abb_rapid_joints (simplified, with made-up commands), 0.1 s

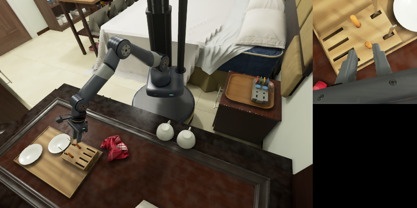R joints 37 54 57 1 39 -1, 614 -416 239, 40 -30 -87, -59 -81 0, 28. Torso joints 165. Base. Camera 1013 107 996, -65 -11 -75, -8 99 -8
MoveAbsJ [37.0,53.9,56.6,0.6,39.4,-1.2], v10, fine, tool0;
g_MoveTo 27.6;
Set_torso [165.0];
Set_base [0.0,0.0,0.0];

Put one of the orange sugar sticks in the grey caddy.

MoveAbsJ [37.5,56.5,54.0,1.0,39.4,-1.9], v150, fine, tool0;
